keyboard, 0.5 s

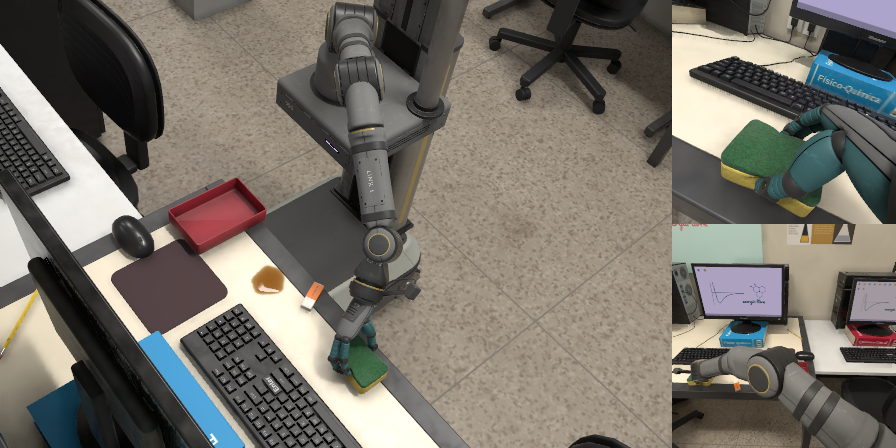R 188 1194 654, 27 87 -42, -78 -5 -62, 50, tips 13 9 105, 18 70 106, 3 72 106. Camera 1218, 9 77 63, 99 -12 0

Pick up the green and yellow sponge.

> a27 r36 w27 q9 x30 thumb 0 3 -1 index 0 -5 -1 middle 0 -5 -1
